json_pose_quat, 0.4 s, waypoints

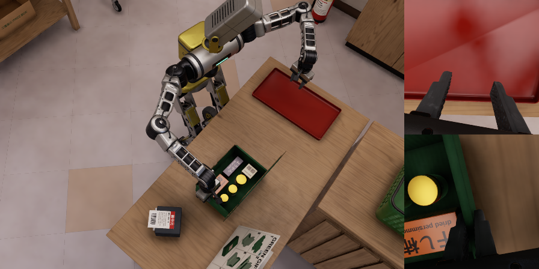R 538 -424 867, 17 3 -99, 12 -99 -1, 9. L 378 303 949, 0 0 -100, -100 0 0, 51. Base. Camera 817 -807 2448, -31 32 -90, 65 76 5
{"right": {"position": [0.538, -0.424, 0.867], "rotation": [0.008, -0.995, -0.058, -0.084], "gripper": 0.009}, "left": {"position": [0.378, 0.303, 0.949], "rotation": [0.001, 0.707, -0.707, 0.002], "gripper": 0.051}, "base": [0.000, 0.000, 0.000]}

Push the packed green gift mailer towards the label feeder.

{"right": {"position": [0.542, -0.435, 0.867], "rotation": [0.002, -0.995, -0.052, -0.086], "gripper": 0.028}, "left": {"position": [0.378, 0.302, 0.949]}}
